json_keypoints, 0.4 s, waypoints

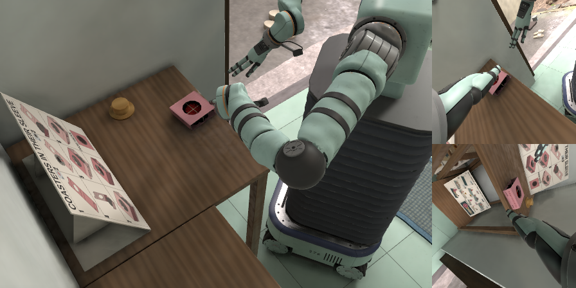R 366 -22 867, 21 -38 -90, 67 73 -15, 24, tips 47 87 63, 22 120 81, 4 127 89. L 338 280 922, -16 0 -99, -75 66 12, 24, tips 46 -87 62, 22 -119 84, 4 -129 86. Base. Camera 63 1024 1906, 23 -55 -80, -93 -37 -2
{"right": {"points": [340.4, 23.5, 974.8, 351.2, -37.7, 869.8, 380.6, -5.6, 863.4], "thumb": [47.0, 86.8, 62.9], "index": [22.3, 120.2, 81.0], "middle": [3.6, 126.6, 88.7]}, "left": {"points": [357.7, 279.7, 1040.8, 322.0, 294.0, 925.0, 354.9, 265.1, 919.7], "thumb": [46.4, -87.0, 62.2], "index": [22.3, -118.5, 84.1], "middle": [3.7, -128.8, 85.9]}, "base": [0.0, 0.0, 0.000]}

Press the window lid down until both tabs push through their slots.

{"done": true}
